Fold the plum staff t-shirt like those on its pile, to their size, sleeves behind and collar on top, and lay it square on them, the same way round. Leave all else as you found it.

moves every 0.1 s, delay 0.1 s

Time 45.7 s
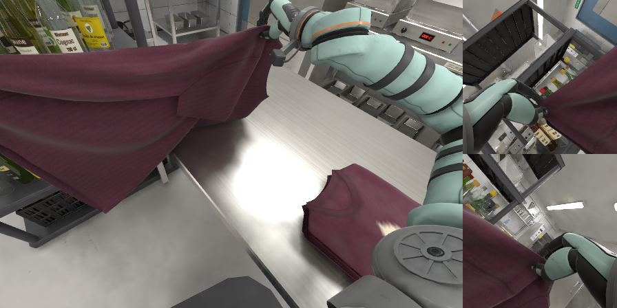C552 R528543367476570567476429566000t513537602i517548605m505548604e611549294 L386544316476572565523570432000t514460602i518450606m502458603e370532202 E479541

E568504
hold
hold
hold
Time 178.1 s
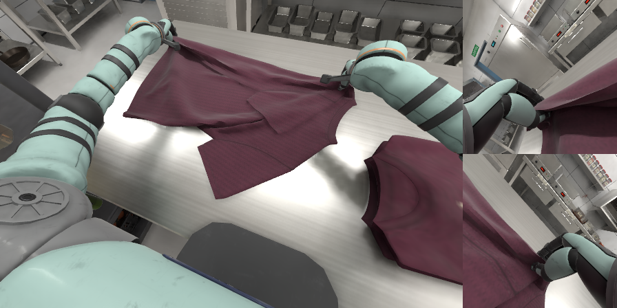C563 R570609351505599514536485592000t513537602i517549605m505548605e599571259 L438609420503590543493543410000t516465603i519453605m508455605e410576309 E522552

hold
hold
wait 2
R499492496501500499500 L499492493
R497485492 L497486488
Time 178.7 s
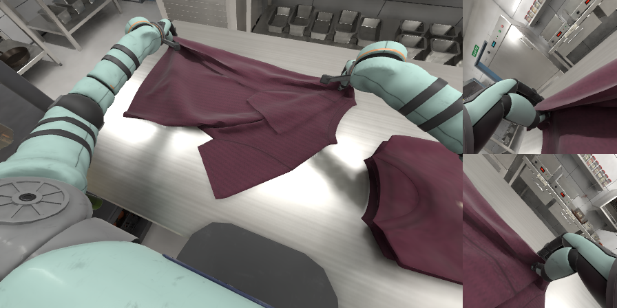C563 R570609351505599514537485592000t513537602i517549605m505548605e599571259 L438609420502590543493543410000t516465603i519453605m508455605e410576309 E522552

R496482489502500499500e505493498 L495483486
R497482488e506493498 L495483485
R497480487502500499500e506494498 L495481483
R496478487503500499500e506494498 L494479483
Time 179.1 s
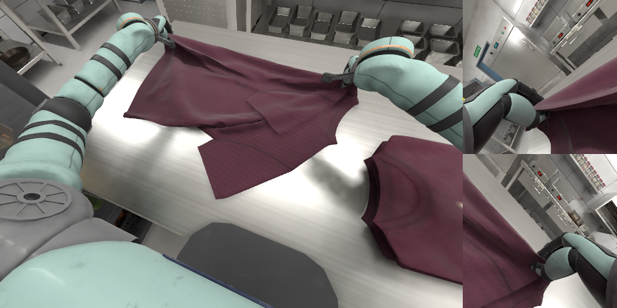C563 R569603348507598517536482591000t513537602i517549605m505548605e602569258 L436603415502590543493543410000t516465603i519453605m508455605e403575306 E522552

R495476487503501499500 L493477482
R495474485502501499500 L492476480499500500500e481484491
R495473484503500499500 L492475478e481482490
R495473483503500499500 L493474478
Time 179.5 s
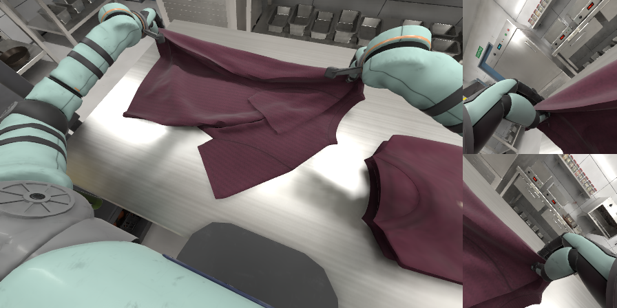C563 R567592342509597521537477590000t513537602i517549605m505548605e604565256 L433593407502590543493543410000t516465603i519453605m508455605e394570301 E522552

R495473483503500499500 L493473478
R495473484503500498500 L492473478
R496472484504500498500 L491472478500500500500
R495472483504500499500 L491471478501500500500
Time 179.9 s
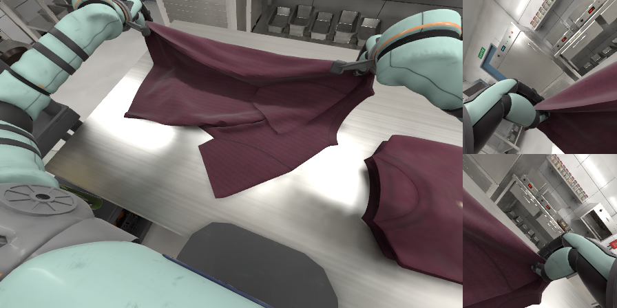C563 R564581336511596526536471589000t513537602i517549605m505548605e607562255 L429583398502590543493543410000t516465603i519453605m508455605e386562295 E522552

R495472483504500499500 L492471478
R495472484503500498500 L492472479501500500500
R496474486503500498500 L493473480501500499500
R496476487504500498500 L493475480501500499500
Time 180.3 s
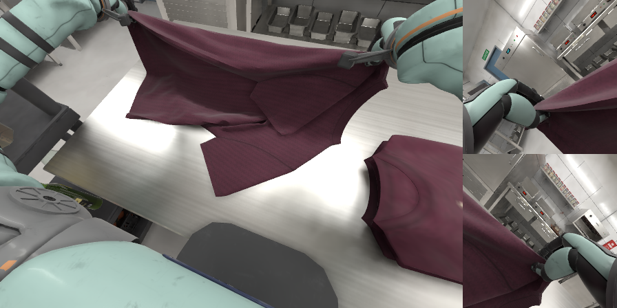C563 R562569329513594532535465587000t513537602i517549605m505548605e609556255 L426571389502590544493544411000t516465603i519453605m508455605e379551288 E522552

R497477486504500498500 L494476481502500500500
R497478486503500499500 L494477482
R497480488503500499500 L495478484501500500500
R497481489503501499500 L496480485502500500500
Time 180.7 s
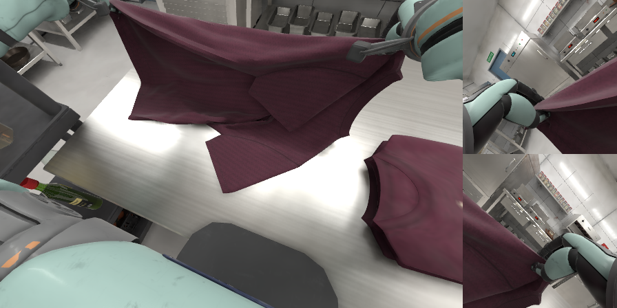C563 R560559324515591538534459585000t513537602i517549605m505548605e609551255 L423561381503589546493546412000t516465603i519453605m508455605e375545281 E522552

R497483490502501499500 L496482487
R498487491502500499500 L496485488501500500500
R499492494 L498490492
hold
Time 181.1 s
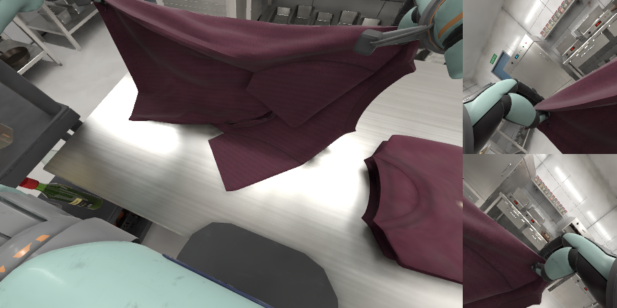C563 R559552320517589541533455583000t513537602i517549605m505548605e610546255 L421554376503588548493548413000t516465603i519453605m508455605e373547277 E522552

hold
hold
hold
B498500500
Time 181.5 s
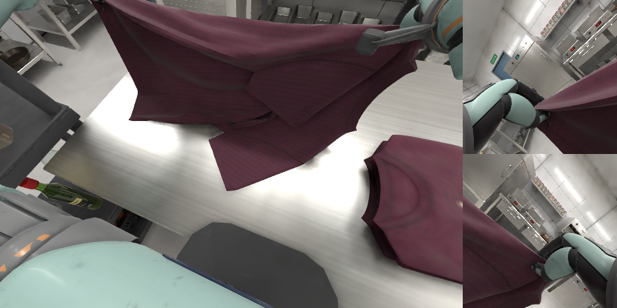C563 R559552320517589541533455583000t513537602i517549605m505548605e610546255 L421553375503587548493548413000t516465603i519453605m508455605e373547277 E522552

B492500500
B484500500
B476500500
B468500500
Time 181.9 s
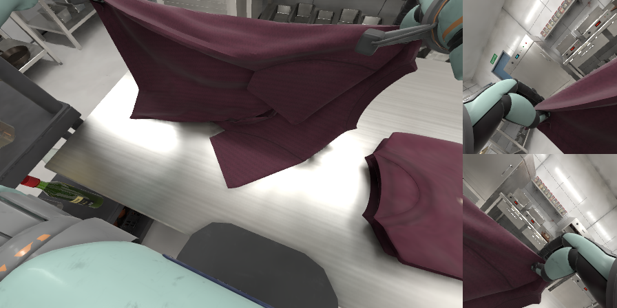C564 R559552319517590541533456583000t513537602i517549605m505548605e609545254 L421554375503588548493548413000t516465603i519453605m508455605e372548275 E522552

B461500500
L500498497 B454500500
B448500500
B443500500
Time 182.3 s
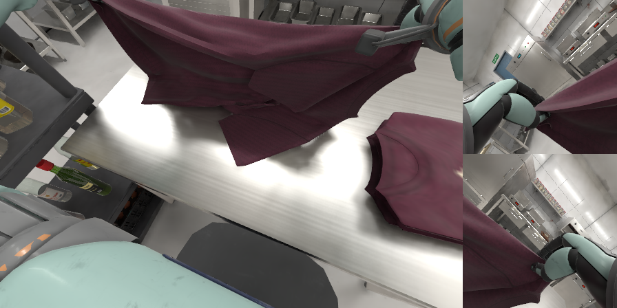C563 R559552319517590541533455583000t513537602i517549605m505548605e609545254 L421553375503588548493548413000t516465603i519453605m508455605e372548276 E522552

B438500500
B435500500
B433500500
B431500500
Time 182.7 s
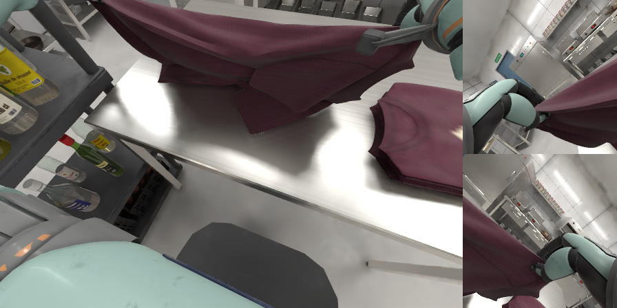C563 R559552320517589541533455583000t513537602i517549605m505548605e610545255 L421553375503587548493548413000t516465603i519453605m508455605e373548277 E522552

B430500500
B432500500
B434500501
B436500501
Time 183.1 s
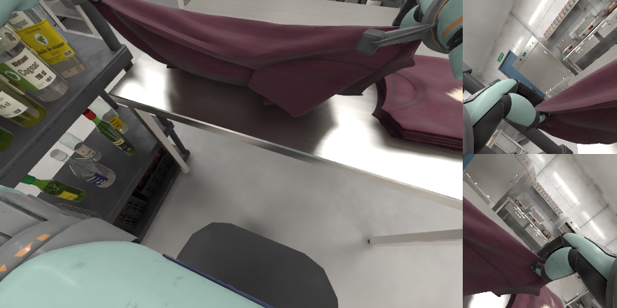C563 R559552320517589541533455583000t513537602i517549605m505548605e610546255 L421553376503587548493549413000t516465603i519453605m508455605e373548277 E522552

B440500500
B445500500
B451500500
B457500500
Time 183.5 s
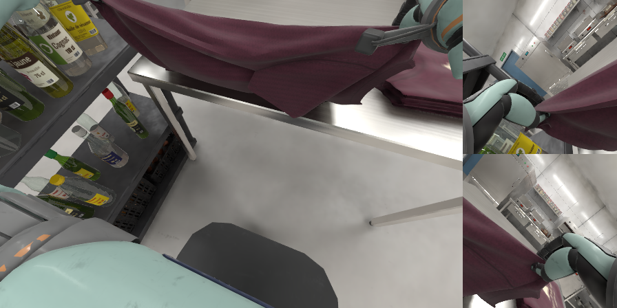C563 R559552320517589541533455583000t513537602i517549605m505548605e610546256 L421553376503587548493549413000t516465603i519453605m508455605e373547278 E522552

B463500500
B471500500
B479500500
B488500500
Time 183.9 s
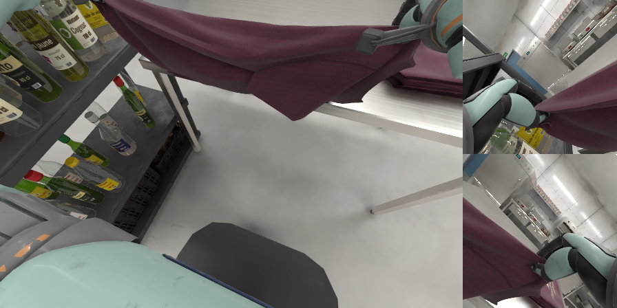C563 R559552320517589541533455583000t513537602i517549605m505548605e610546256 L421553376503587549493549413000t516465603i519453605m508455605e373547279 E522552

hold
hold
hold
hold
